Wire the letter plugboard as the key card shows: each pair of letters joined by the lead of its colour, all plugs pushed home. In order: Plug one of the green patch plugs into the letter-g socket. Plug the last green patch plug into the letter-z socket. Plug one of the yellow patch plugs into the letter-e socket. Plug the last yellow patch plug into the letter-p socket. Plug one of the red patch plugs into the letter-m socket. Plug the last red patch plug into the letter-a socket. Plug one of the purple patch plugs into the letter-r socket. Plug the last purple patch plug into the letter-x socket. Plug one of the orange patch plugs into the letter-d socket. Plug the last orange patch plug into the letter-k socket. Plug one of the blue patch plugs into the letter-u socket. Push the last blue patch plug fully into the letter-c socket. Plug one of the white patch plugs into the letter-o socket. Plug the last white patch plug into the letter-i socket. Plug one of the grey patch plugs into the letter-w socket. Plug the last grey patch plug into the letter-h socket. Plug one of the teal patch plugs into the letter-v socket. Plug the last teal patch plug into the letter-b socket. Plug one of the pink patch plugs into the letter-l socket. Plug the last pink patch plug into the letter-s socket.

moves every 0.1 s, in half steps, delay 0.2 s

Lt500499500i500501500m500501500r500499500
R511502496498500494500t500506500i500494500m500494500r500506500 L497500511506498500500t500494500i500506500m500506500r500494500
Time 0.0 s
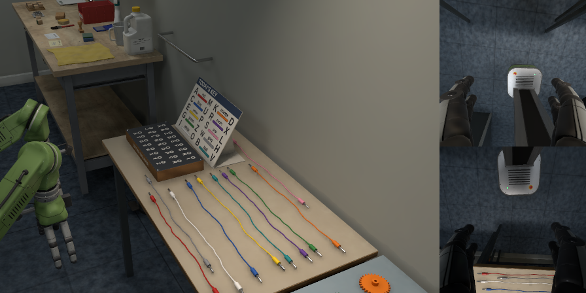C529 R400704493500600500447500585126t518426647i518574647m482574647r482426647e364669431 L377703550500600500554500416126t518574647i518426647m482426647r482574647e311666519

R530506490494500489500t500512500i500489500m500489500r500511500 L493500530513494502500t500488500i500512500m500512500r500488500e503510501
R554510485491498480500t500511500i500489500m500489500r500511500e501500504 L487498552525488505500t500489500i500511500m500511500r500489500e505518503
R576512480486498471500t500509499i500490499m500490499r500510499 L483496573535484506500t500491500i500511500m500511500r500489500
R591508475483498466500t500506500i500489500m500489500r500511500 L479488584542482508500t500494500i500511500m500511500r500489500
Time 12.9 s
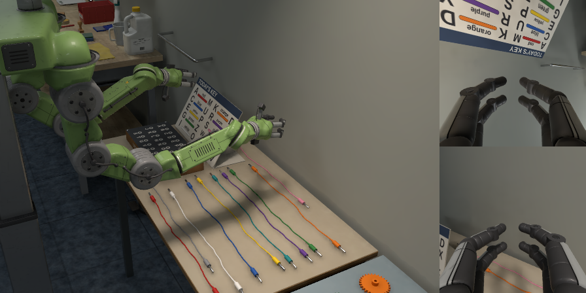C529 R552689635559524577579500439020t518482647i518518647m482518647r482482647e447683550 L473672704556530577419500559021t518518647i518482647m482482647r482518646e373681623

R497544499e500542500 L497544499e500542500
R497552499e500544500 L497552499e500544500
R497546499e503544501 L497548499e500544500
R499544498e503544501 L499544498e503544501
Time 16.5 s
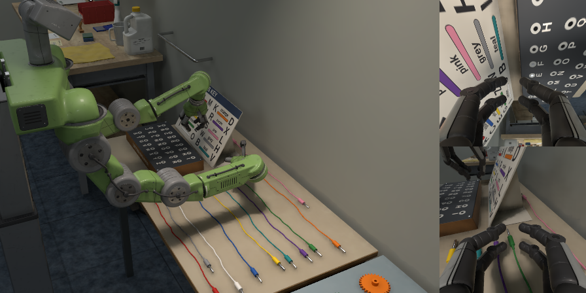C529 R520741656481544588598500521020t518482647i518518647m482518647r482482647e465707562 L476726706486593533408500461021t518518647i518482647m482482647r482518646e418682648

R497500499 L499494515463464476500e500480554
L497488518464466474500e489484552
L495486518465468469500e480490548
L493480517464472467500e470494543
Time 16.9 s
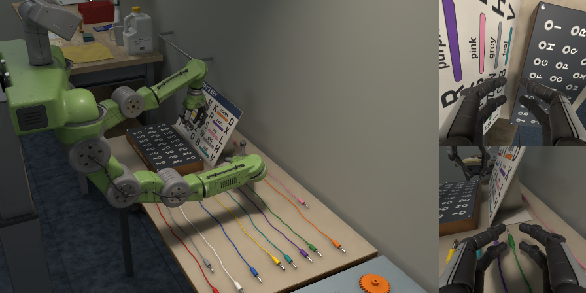C529 R520741656481544588598500521020t518482647i518518647m482518647r482482647e465707562 L476725709496600504422500437021t518518647i518482647m482482647r482518646e418677659

L490476516466476465500e464496539
L489468518466478460500e460506538
L486464517466480458500e455510535
L486460517468484458500e455504531
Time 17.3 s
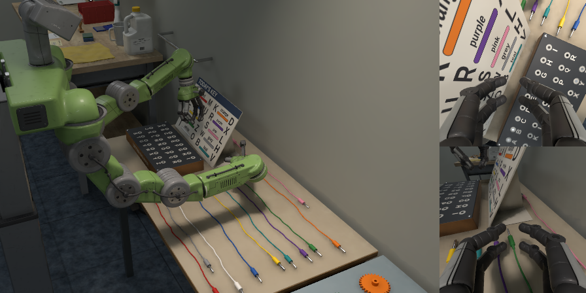C529 R520741656481544588598500521020t518482647i518518647m482518647r482482647e465707562 L476720713523595481436500423021t518518647i518482647m482482647r482518646e410677668

Re505490503 L486452517467488456500e456508533
L485448517468492453500e458512532
L483444518468494453500e460508532
Re503496501 L481438519468498453500e467510536
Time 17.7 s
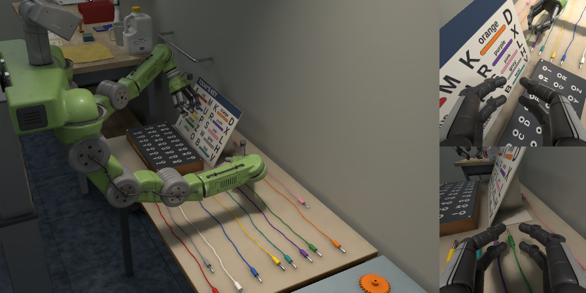C529 R520741656481544588598500521020t518482647i518518647m482518647r482482647e465707563 L474710716554576463444500417021t518518647i518482647m482482647r482518646e401679674

L483434518470500453500e471506534
L485432517474500458500e476500529
Re503496503 L486438515478498465500e483506526
L488450510484498476500e488506516
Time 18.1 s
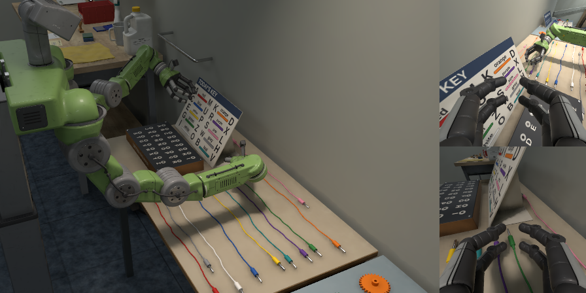C529 R520741656481544588598500521020t518482647i518518647m482518647r482482647e465706563 L471695721575545451445500416021t518518647i518482647m482482647r482518646e394679681

L492464507491498484500e492500509
L496480501495498491500e497500503
Le500500500
hold
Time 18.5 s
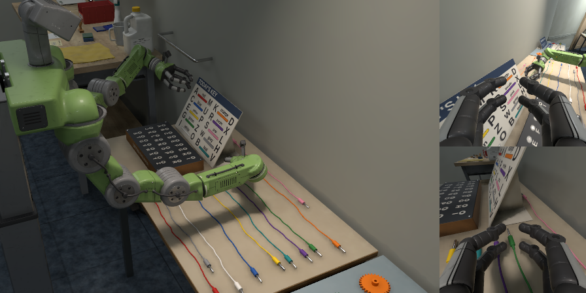C529 R520741656481544588598500521020t518482647i518518647m482518647r482482647e465706563 L469687723581530449447500415021t518518647i518482647m482482647r482518646e392680683

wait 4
R499498496
L501498496
hold
hold
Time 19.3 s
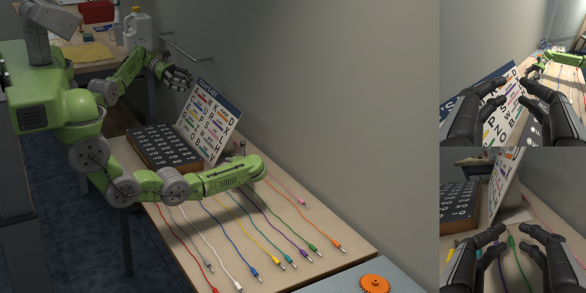C529 R520741656481544588598500521020t518482647i518518647m482518647r482482647e465706562 L469687723581530449447500415021t518518647i518482647m482482647r482518646e392680683

hold
R501516491507498502500
R502536487511498503500
R500548494511500503500 L499498496
